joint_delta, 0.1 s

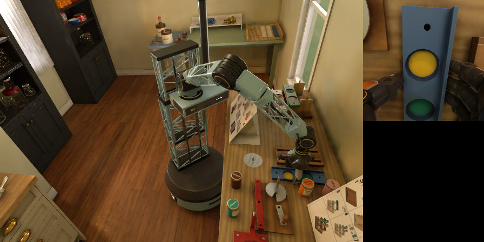R joints 6 57 33 90 -40 45 -95, 768 202 23, 0 1 -100, -75 66 1, 65, tips 0 -45 176, 30 44 178, 0 44 178, -30 44 178. Torso joints 580. Base. Camera 1201 -566 1084, -71 29 -64, 47 87 -12

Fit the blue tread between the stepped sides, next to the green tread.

R497499496502496497504484t500526494i500485498m500485498r500485498 B500500500
